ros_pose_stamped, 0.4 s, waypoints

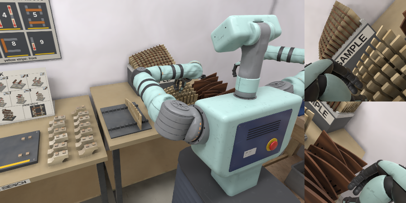R 447 -419 209, 0 0 -100, 100 0 0, 14, tips 12 26 104, 17 52 105, 3 52 105. L 515 -63 144, 9 3 -100, -99 -8 -9, 12, tips 12 -27 104, 18 -52 106, 3 -52 106. Base. Camera -317 493 658, 77 -36 -52, -40 -91 4
right_pose: {position: {x: 0.4474, y: -0.4192, z: 0.2087}, orientation: {x: -0.708, y: -0.706, z: 0.001, w: 0.001}}
right_gripper: {position: 0.0136}
right_thumb: {thumb_x: 0.0123, thumb_y: 0.0260, thumb_z: 0.1045}
right_index: {index_x: 0.0175, index_y: 0.0520, index_z: 0.1055}
right_middle: {middle_x: 0.0033, middle_y: 0.0524, middle_z: 0.1049}
left_pose: {position: {x: 0.5146, y: -0.0632, z: 0.1443}, orientation: {x: -0.735, y: 0.677, z: -0.023, w: 0.041}}
left_gripper: {position: 0.0124}
left_thumb: {thumb_x: 0.0122, thumb_y: -0.0269, thumb_z: 0.1043}
left_index: {index_x: 0.0178, index_y: -0.0519, index_z: 0.1057}
left_middle: {middle_x: 0.0031, middle_y: -0.0519, middle_z: 0.1056}
base: {forward: 0.0000, left: 0.0000, turn_left: 0.000}

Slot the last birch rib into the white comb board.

right_pose: {position: {x: 0.4474, y: -0.4190, z: 0.2087}, orientation: {x: -0.708, y: -0.706, z: 0.001, w: 0.000}}
right_thumb: {thumb_x: 0.0124, thumb_y: 0.0259, thumb_z: 0.1045}
right_index: {index_x: 0.0175, index_y: 0.0517, index_z: 0.1054}
left_pose: {position: {x: 0.5200, y: 0.0169, z: 0.1429}, orientation: {x: -0.559, y: 0.829, z: -0.023, w: 0.028}}
left_gripper: {position: 0.0123}
left_thumb: {thumb_x: 0.0123, thumb_y: -0.0269, thumb_z: 0.1043}
left_index: {index_x: 0.0178, index_y: -0.0514, index_z: 0.1057}
left_middle: {middle_x: 0.0031, middle_y: -0.0515, middle_z: 0.1057}
base: {forward: 0.0000, left: -0.0002, turn_left: 0.000}
